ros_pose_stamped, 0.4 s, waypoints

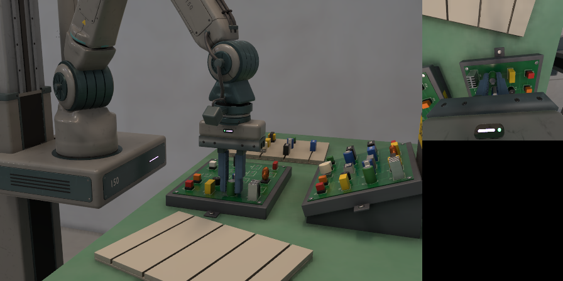R 469 -156 43, 0 0 -100, -100 0 0, 16. Camera 699 -937 327, -32 92 -24, 94 33 1
pose: {position: {x: 0.4692, y: -0.1556, z: 0.0430}, orientation: {x: -0.705, y: 0.709, z: -0.002, w: 0.001}}
gripper: {position: 0.0163}

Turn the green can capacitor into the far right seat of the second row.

pose: {position: {x: 0.4692, y: -0.1556, z: 0.0429}, orientation: {x: -0.705, y: 0.709, z: 0.002, w: 0.002}}
gripper: {position: 0.0313}
